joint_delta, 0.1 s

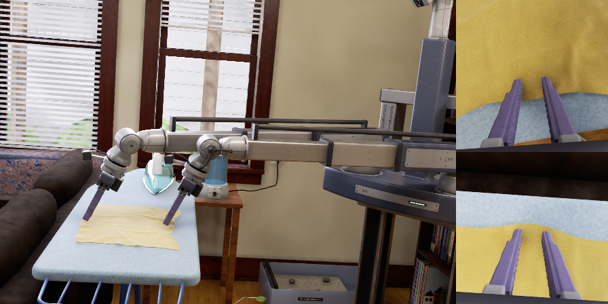R joints 22 236 224 -11 -67 -153, 918 -564 904, 29 -30 -91, -72 -69 0, 28. L joints -37 195 219 6 -66 165, 763 -401 904, 27 -32 -91, -77 -63 0, 28. Torso joints 632. Camera 1816 669 1373, -76 -63 -17, -65 76 8

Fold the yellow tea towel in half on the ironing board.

R500500500500500501500 T497
